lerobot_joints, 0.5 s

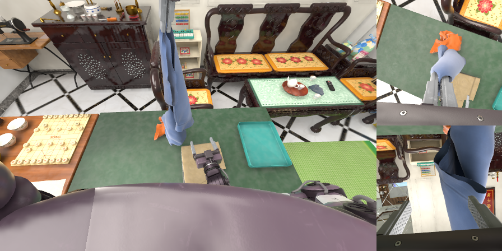R joints 18 39 -101 113 76 -19 21, 391 -56 1037, 94 26 -21, -26 97 0, 90. L joints 156 -10 -142 68 -82 64 158, 529 77 1469, 20 24 -95, 36 -92 -16, 4. Torso joints 915. Base. Head 2 58. Camera 125 1 1612, 53 2 -85, 4 -100 0
{"right_j1.pos": 18.2, "right_j2.pos": 39.4, "right_j3.pos": -101.4, "right_j4.pos": 113.0, "right_j5.pos": 76.4, "right_j6.pos": -19.2, "right_j7.pos": 20.8, "right_grip.pos": 82, "left_j1.pos": 155.6, "left_j2.pos": -10.5, "left_j3.pos": -141.5, "left_j4.pos": 67.8, "left_j5.pos": -82.1, "left_j6.pos": 64.2, "left_j7.pos": 157.6, "left_grip.pos": 3, "t1.pos": 914.7, "forward.pos": 0.0, "left.pos": 0.0, "turn_left.pos": 0.0, "pan.pos": 2.1, "tilt.pos": 57.6}

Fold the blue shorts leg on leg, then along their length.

{"right_j1.pos": 18.2, "right_j2.pos": 39.4, "right_j3.pos": -101.5, "right_j4.pos": 113.0, "right_j5.pos": 76.4, "right_j6.pos": -19.2, "right_j7.pos": 20.8, "right_grip.pos": 82, "left_j1.pos": 155.7, "left_j2.pos": -10.5, "left_j3.pos": -141.5, "left_j4.pos": 67.8, "left_j5.pos": -82.1, "left_j6.pos": 64.2, "left_j7.pos": 157.6, "left_grip.pos": 6, "t1.pos": 914.8, "forward.pos": 0.0, "left.pos": 0.0, "turn_left.pos": 0.0, "pan.pos": 2.1, "tilt.pos": 57.6}
